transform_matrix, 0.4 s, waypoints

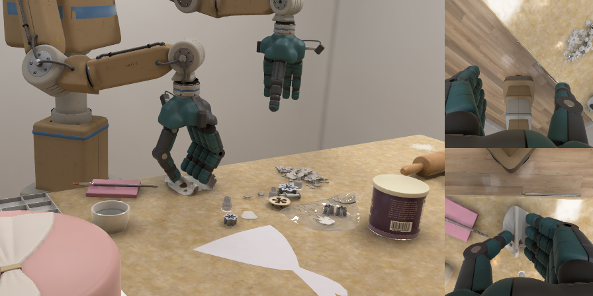R 502 -397 40, 1 2 -100, 71 71 3, 27, tips 0 -28 180, 43 25 184, 14 25 184, -14 25 184, -43 25 184. L 666 -9 156, 0 0 -100, 0 -100 0, 156, tips 0 97 180, 43 -93 183, 14 -93 183, -14 -93 183, -43 -93 183. Camera 815 -1515 456, -19 94 -30, 97 22 6
right matrix: -0.709 0.705 0.013 0.502 0.705 0.709 0.023 -0.397 0.007 0.026 -1.000 0.040; gripper: 0.027; thumb: 0.000 -0.028 0.180; index: 0.043 0.025 0.184; middle: 0.014 0.025 0.184; ring: -0.014 0.025 0.184; little: -0.043 0.025 0.184
left matrix: 1.000 0.004 -0.003 0.666 0.004 -1.000 0.003 -0.009 -0.003 -0.003 -1.000 0.156; gripper: 0.156; thumb: 0.000 0.097 0.180; index: 0.043 -0.093 0.183; middle: 0.014 -0.093 0.183; ring: -0.014 -0.093 0.183; little: -0.043 -0.093 0.183

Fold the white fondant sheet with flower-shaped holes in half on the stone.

right matrix: -0.709 0.705 0.016 0.503 0.705 0.708 0.023 -0.397 0.005 0.027 -1.000 0.036; index: 0.043 0.024 0.184; middle: 0.014 0.024 0.184; ring: -0.014 0.024 0.184; little: -0.043 0.024 0.184
left matrix: 1.000 0.003 -0.003 0.665 0.003 -1.000 0.003 -0.009 -0.003 -0.003 -1.000 0.156
